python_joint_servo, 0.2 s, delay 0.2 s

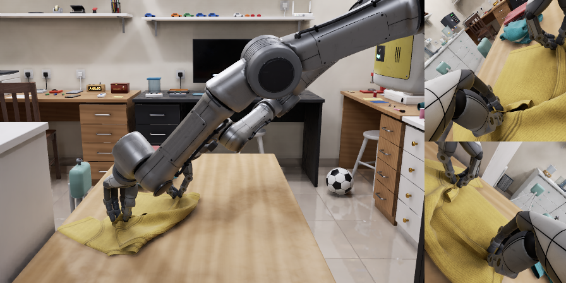R joints 39 27 -64 86 11 -65 73, 671 -95 787, 0 0 -100, 100 -1 0, 0, tips 18 47 131, 25 61 134, 6 61 133, -11 60 132. L joints 74 16 -146 35 48 29 73, 792 76 789, 4 -6 -100, -56 83 -7, 0, tips 18 -46 132, 24 -61 134, 6 -61 134, -11 -59 132. Torso joints 805. Base. Camera 562 1057 1222, 1 -97 -24, -100 -1 0
right.servo_j([0.675, 0.476, -1.124, 1.505, 0.196, -1.143, 1.270])
right.gripper.move(0.000)
right.move_thumb(0.018, 0.047, 0.131)
right.move_index(0.025, 0.061, 0.134)
right.move_middle(0.006, 0.061, 0.133)
right.move_ring(-0.011, 0.060, 0.132)
left.servo_j([1.291, 0.276, -2.544, 0.608, 0.834, 0.511, 1.273])
left.gripper.move(0.000)
left.move_thumb(0.018, -0.046, 0.132)
left.move_index(0.024, -0.061, 0.134)
left.move_middle(0.006, -0.061, 0.134)
left.move_ring(-0.011, -0.059, 0.132)
torso.move(0.805)
base.move(0.000, 0.000, 0.000)

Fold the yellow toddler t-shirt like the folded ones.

right.servo_j([0.675, 0.484, -1.120, 1.533, 0.198, -1.163, 1.270])
right.move_thumb(0.018, 0.052, 0.129)
right.move_index(0.024, 0.055, 0.132)
right.move_middle(0.006, 0.060, 0.133)
right.move_ring(-0.011, 0.058, 0.132)
left.servo_j([1.319, 0.352, -2.424, 0.730, 0.730, 0.444, 1.254])
left.move_thumb(0.018, -0.052, 0.130)
left.move_index(0.024, -0.056, 0.132)
left.move_middle(0.006, -0.059, 0.133)
